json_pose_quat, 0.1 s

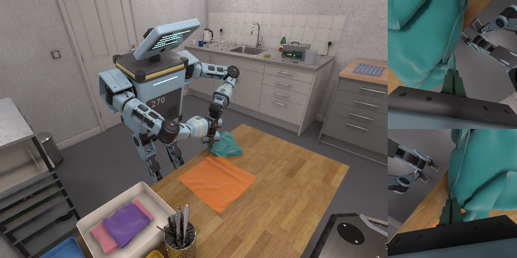R 316 151 786, -3 4 -100, 58 81 1, 3. L 225 275 808, -14 0 -99, -86 -50 12, 3. Base. Camera 1026 -685 1651, -60 59 -54, 72 69 -4
{"right": {"position": [0.316, 0.151, 0.786], "rotation": [0.022, -0.305, -0.952, -0.012], "gripper": 0.003}, "left": {"position": [0.225, 0.275, 0.808], "rotation": [0.037, 0.864, -0.498, -0.060], "gripper": 0.003}, "base": [0.000, 0.000, 0.000]}

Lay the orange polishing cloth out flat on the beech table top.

{"right": {"position": [0.314, 0.146, 0.785], "rotation": [0.018, -0.234, -0.972, -0.011], "gripper": 0.002}, "left": {"position": [0.226, 0.275, 0.808], "rotation": [0.037, 0.865, -0.497, -0.060], "gripper": 0.000}}
